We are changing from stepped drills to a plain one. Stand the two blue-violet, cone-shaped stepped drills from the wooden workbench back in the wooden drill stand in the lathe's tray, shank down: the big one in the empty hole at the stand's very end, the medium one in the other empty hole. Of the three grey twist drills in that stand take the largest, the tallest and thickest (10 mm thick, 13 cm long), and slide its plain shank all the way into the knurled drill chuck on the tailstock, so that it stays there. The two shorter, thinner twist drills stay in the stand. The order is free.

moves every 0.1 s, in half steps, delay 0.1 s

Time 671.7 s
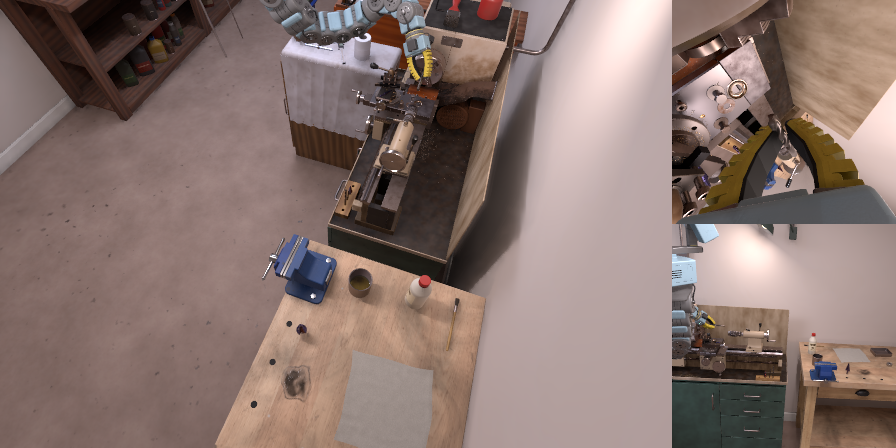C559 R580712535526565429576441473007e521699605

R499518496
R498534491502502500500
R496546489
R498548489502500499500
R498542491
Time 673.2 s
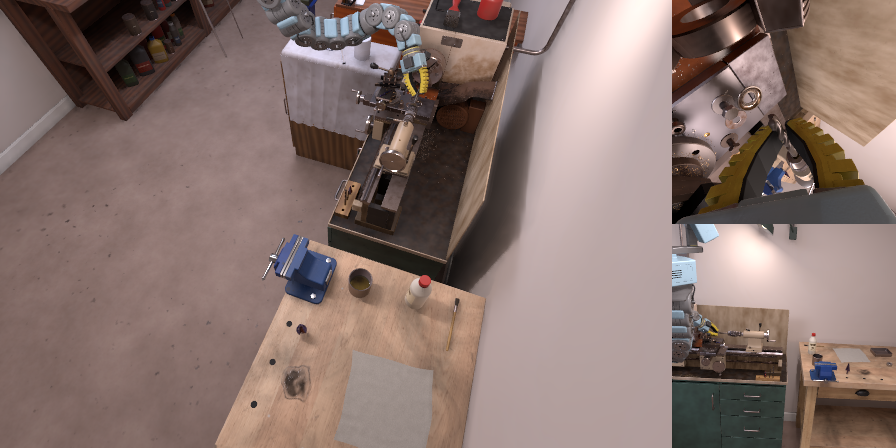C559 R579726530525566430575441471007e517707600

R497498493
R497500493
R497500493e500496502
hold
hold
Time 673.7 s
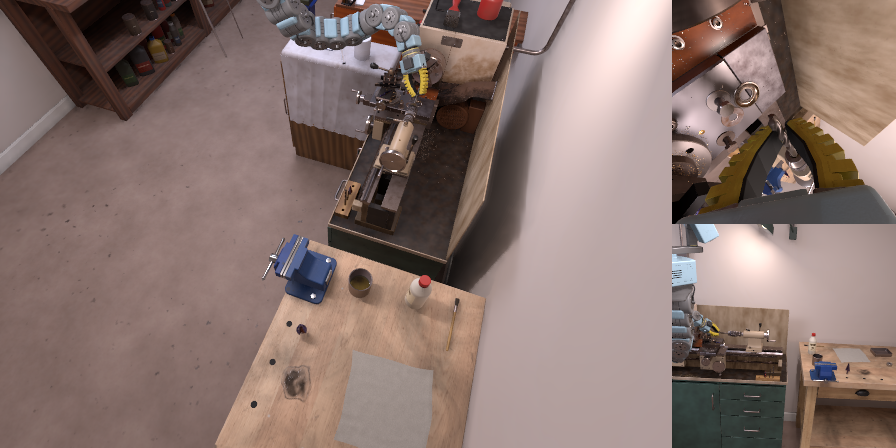C559 R578726528525566430575441471007e517706600

hold
hold
R496500491
R494500482
R494500482
R495500487
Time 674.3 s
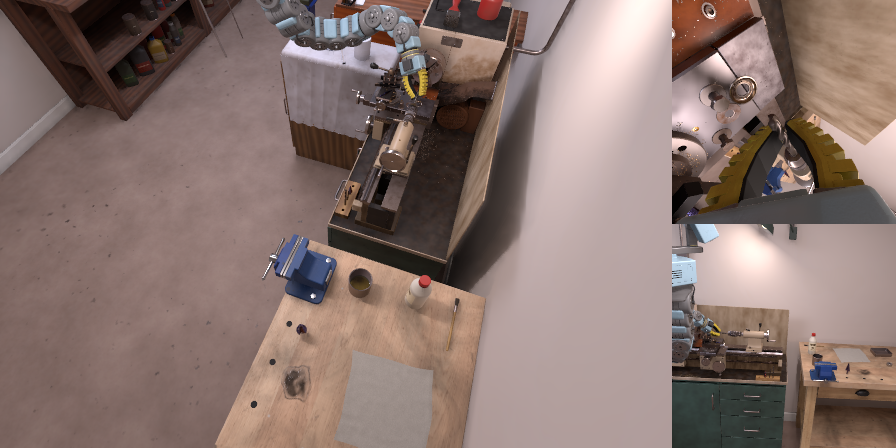C559 R577726526525566430575441471007e516706599

R494500488
R496500489
R497500493
hold
hold
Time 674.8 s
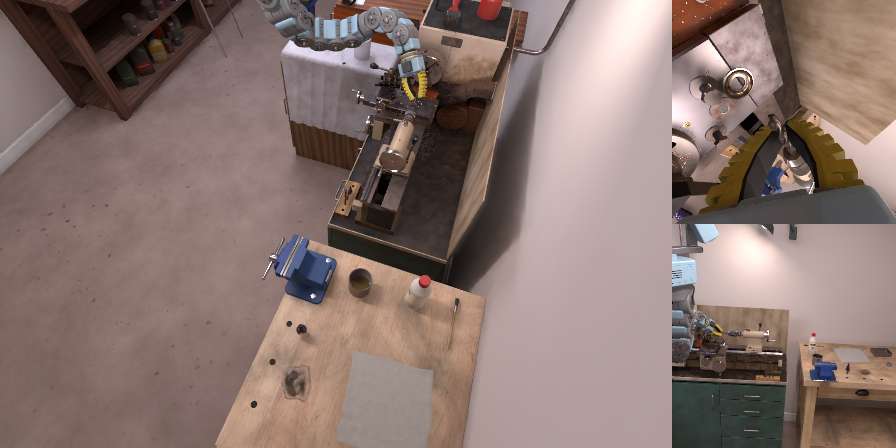C559 R576726524525566430575441471007e516707597

hold
R499500498500500502539
hold
hold
R500500500
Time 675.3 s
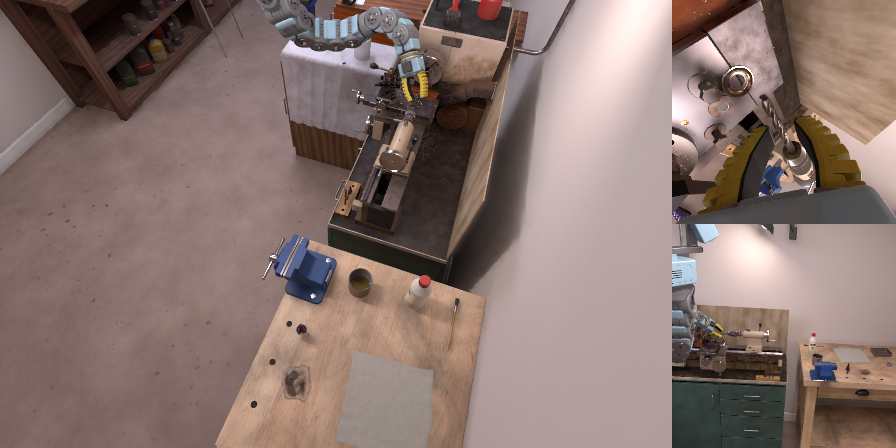C559 R576726523525566430576442472038e516707597

hold
hold
R496492501
R487480501
R481468502
R482458500500500500500
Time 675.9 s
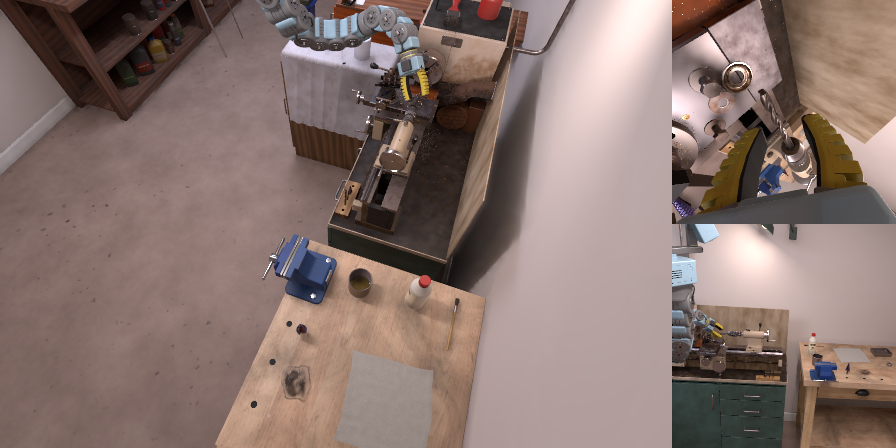C559 R574722523525566430576441472046e516705598

R486444497
R490424490
R493412484498500500508
R490410479e533442489
R485414476500502502514e530438493
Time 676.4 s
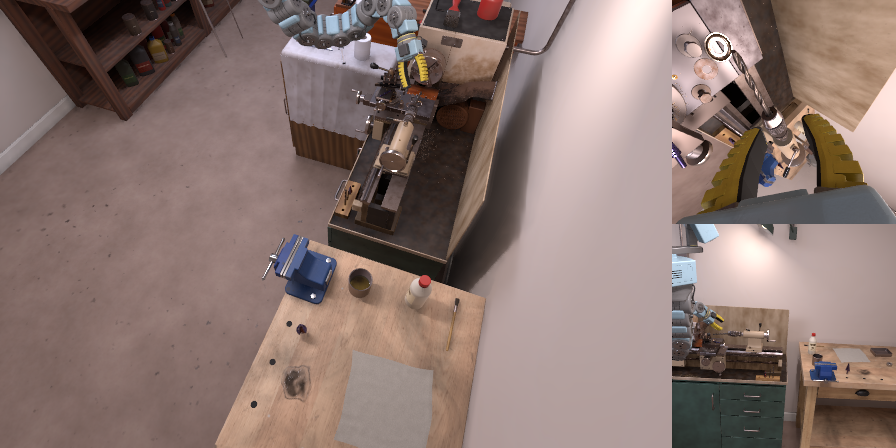C559 R570703521526566430576441472055e521694597

R483424476e528438496
R485440478500502500505
R488462483
R492478490
Re504486509
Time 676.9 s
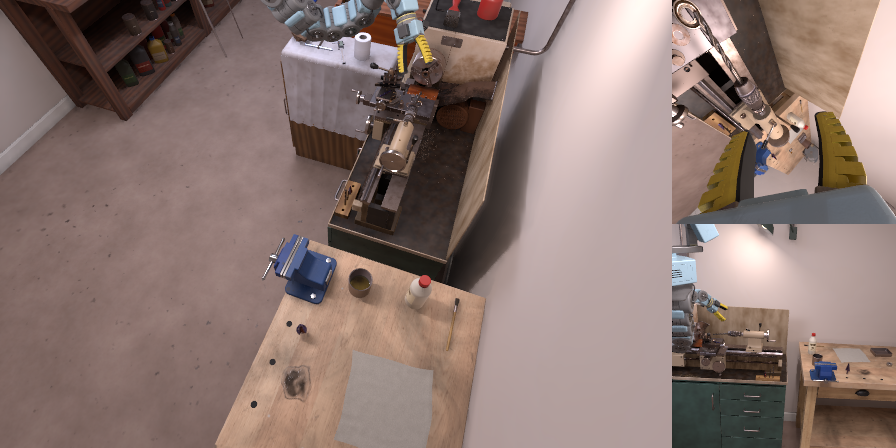C559 R566687515525566430576441471071e526683594

hold
hold
hold
B501498500
B505493500
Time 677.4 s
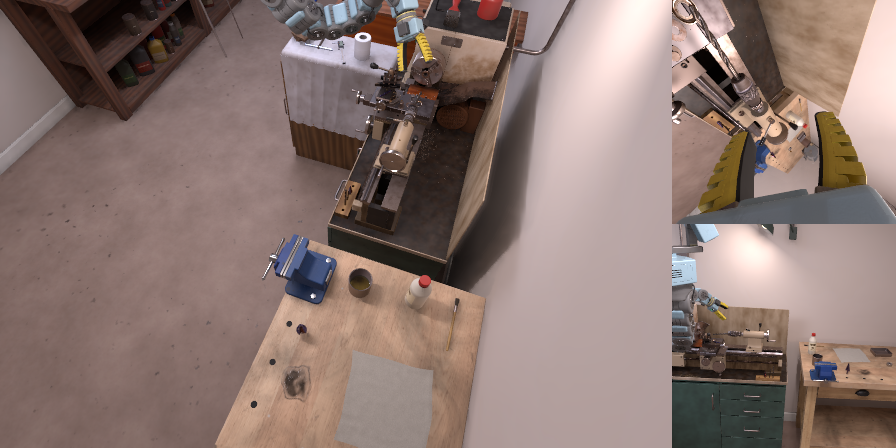C559 R566686515525566429576441472071e525682595

B510487500
B515480500
B519473500
B523467500
B528462500
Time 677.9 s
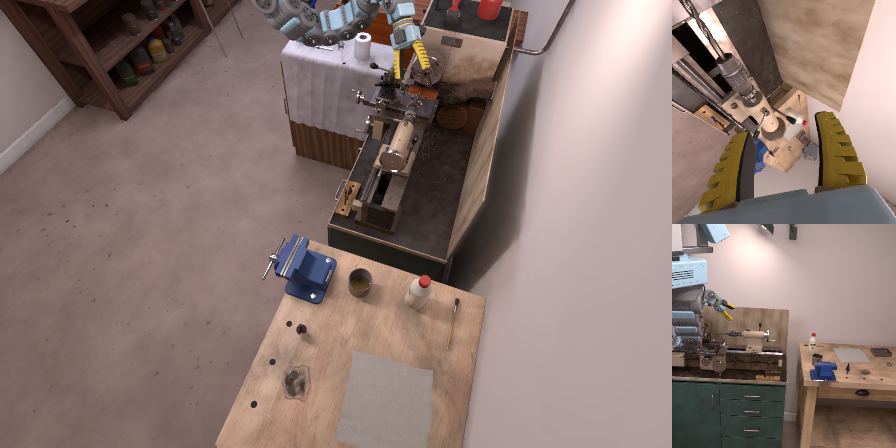C559 R561686503525566429576441472071e522682585

B531457500
B534453500
B537450501
B538447501
B539446500
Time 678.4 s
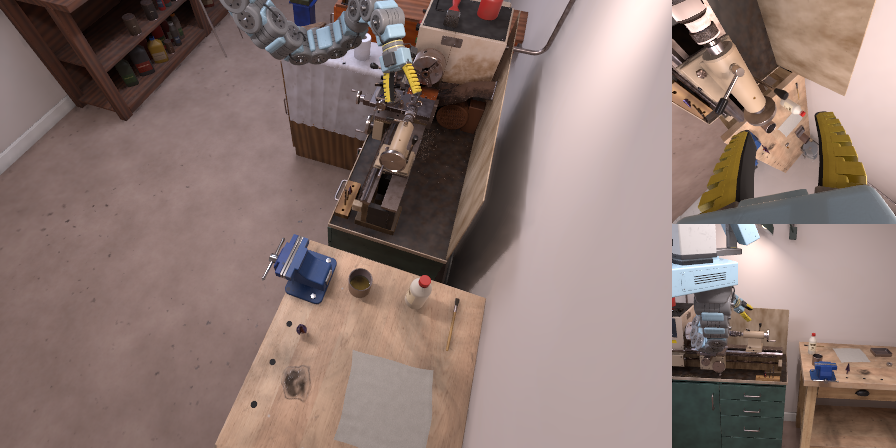C559 R549686470525566429576441472071e509682550

B539446500
B539445500
B539446500
B538448500
B536451500
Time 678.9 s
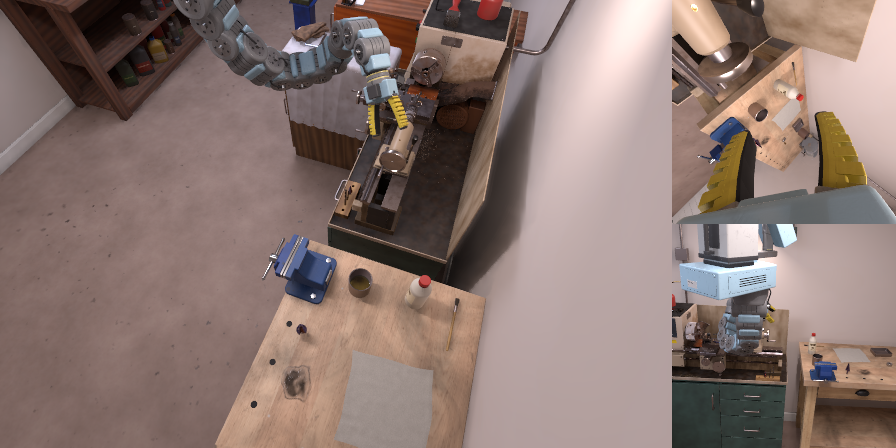C559 R536686434525566429576441472071e496682515

B533454500
B530458500
B527463501
B523468501
B518475500
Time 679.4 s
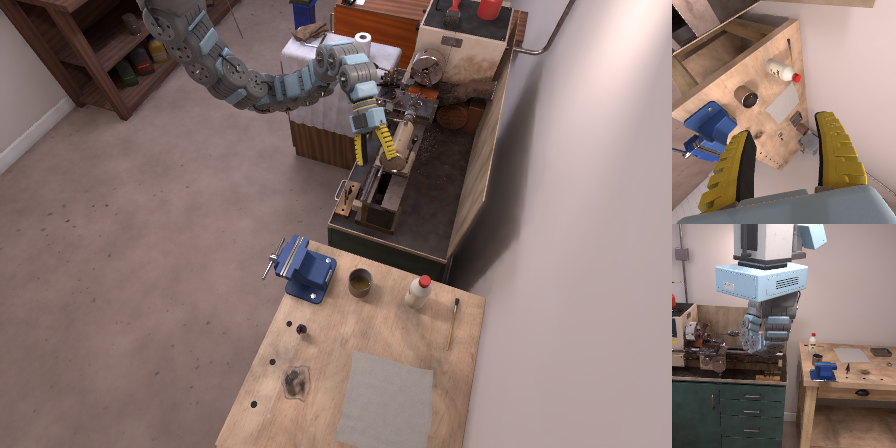C559 R527686409525566429576441472071e486682489

B513481500
B508488500
B504495500
hold
hold
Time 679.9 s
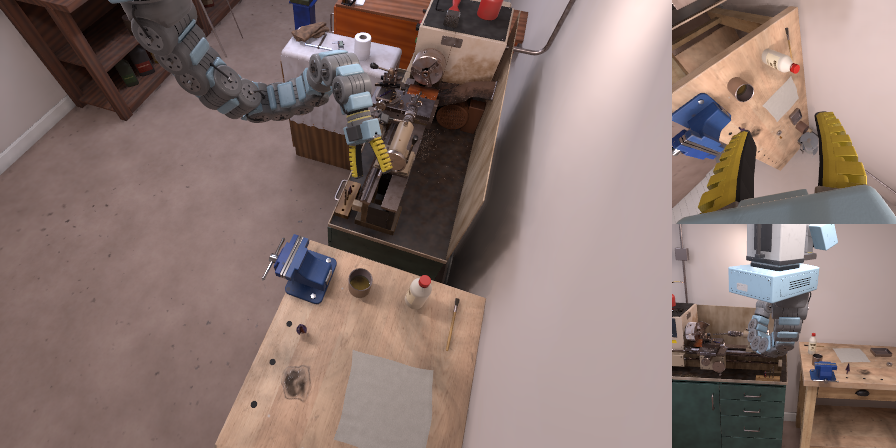C559 R524686402525566429576441472071e484682482

hold
hold
R497514487503504497512
R495530470506508491521
R489544452509514486500
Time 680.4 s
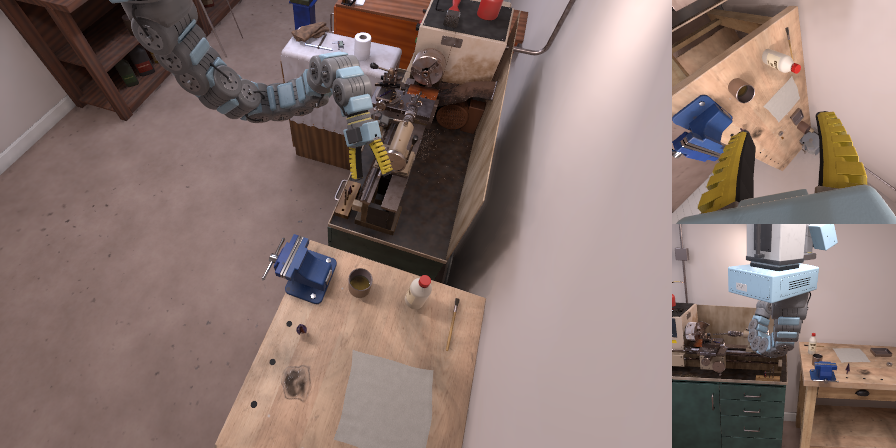C559 R524688400525567430574440469078e483683481

R484556437512520482500
R478560425513522478500
R474558418512522474500
R469550413512522474500
R466544410512524474500
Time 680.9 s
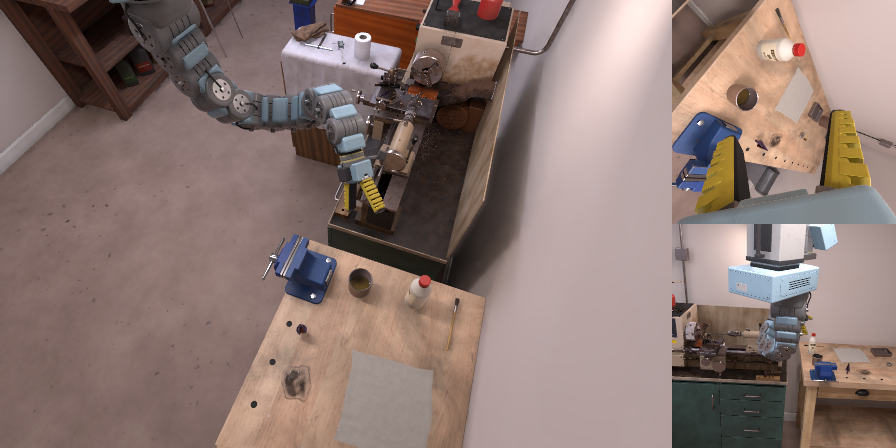C559 R518705378525570433551432447092e478691462

R464540409513524472500
R460538408513522472500e473508432
R454532407512522474500e471504430
R452526409511520472500e468504427
R445522409511520472500
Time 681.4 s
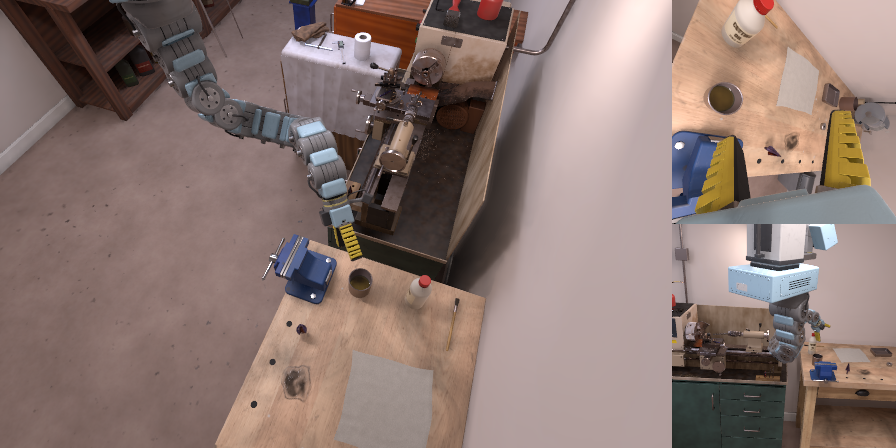C559 R508714355527572436522431432092e473693446

R440524412513520472500
R438524416515520473500
R433522419515518473485
R429520424517516471500
R426522431517516471478
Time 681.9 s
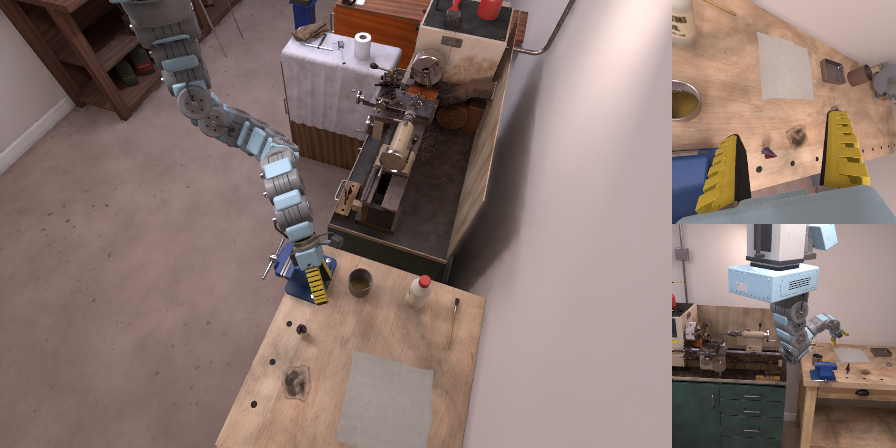C559 R491721331534573440491439421081e461695424

R427526442519516472500
R429528451521512472500
R431528459519510470500e428502448
R435532470521510470500
R446540485523506471500
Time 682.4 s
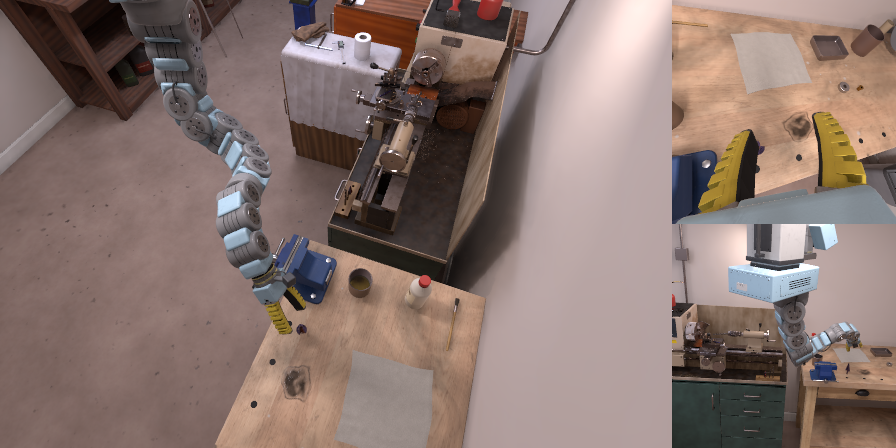C559 R470730316547572450464464414066e438697404

R454544495523504471500
R465554510523500471500
R478564524523496471500
R491568537518494475500
R504570544515492481500
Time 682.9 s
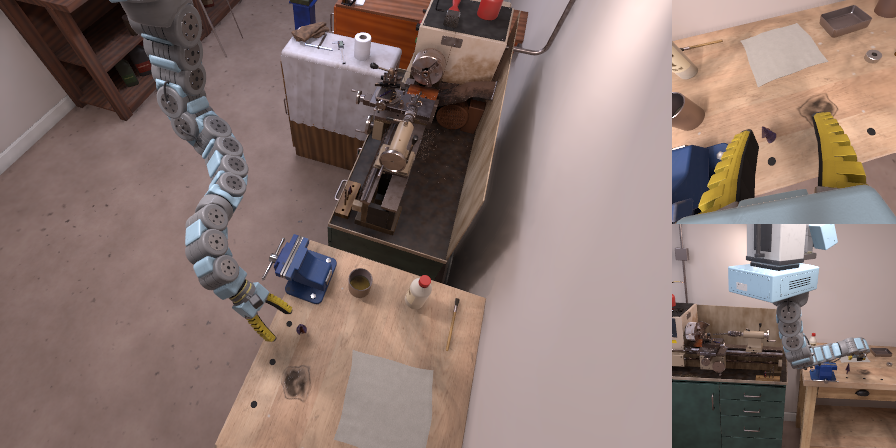C559 R462746319565567464458492409066e422706400

R509558539511492488500
R503534523505494495500
R504516511
hold
R500500500
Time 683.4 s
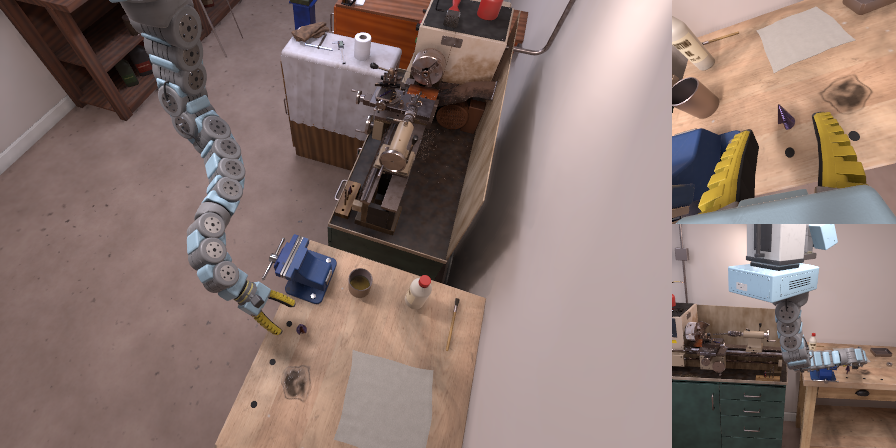C559 R464755325571564471462499407066e420711402

hold
R500500500500500498500
hold
R504510499500502500497
R513524497500504500500
R522538493500506500500
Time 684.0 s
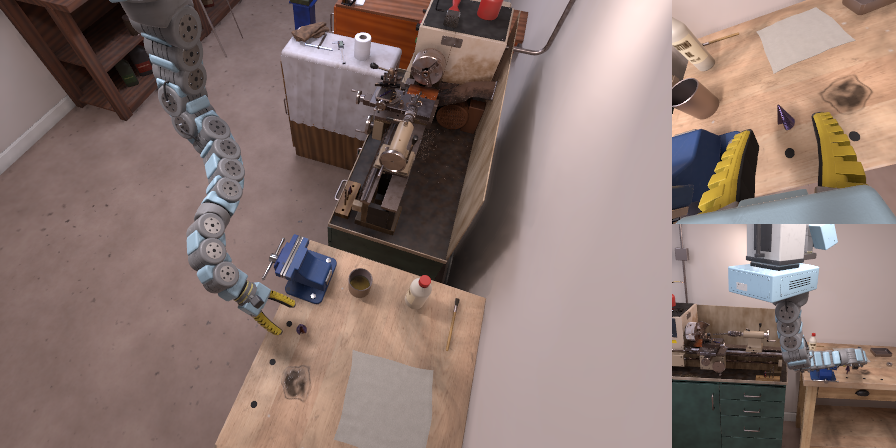C559 R465756325571564470461500408064e419712402

R527548488500510500500
R528546486500510500493
R529538488
R527528488498502501496
R523522489
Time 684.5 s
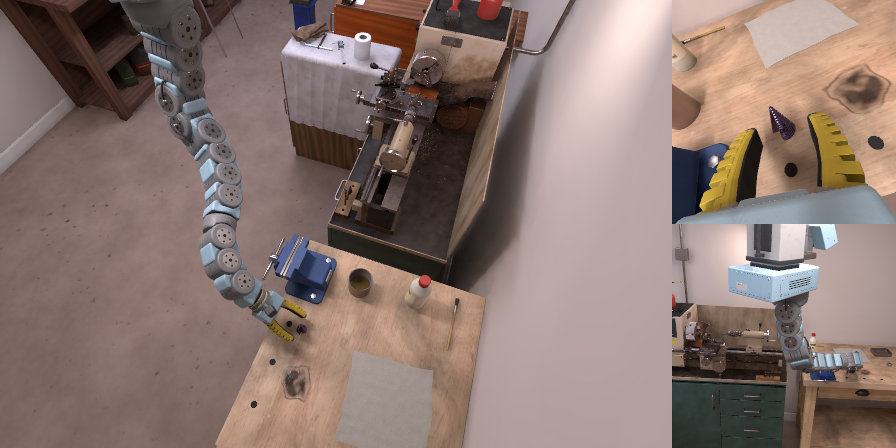C559 R472768322569564467456501410058e418715399

R514514491
hold
hold
hold
hold
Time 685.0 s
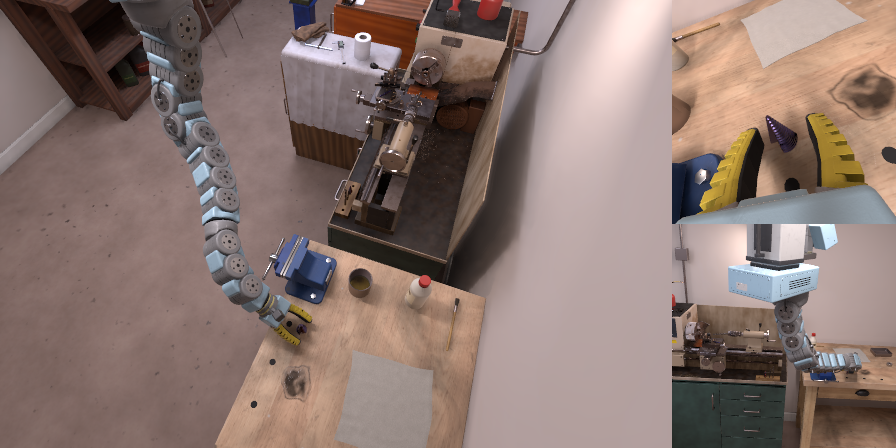C559 R475771320568565466456500410055e417715396

hold
hold
R501500502
hold
hold
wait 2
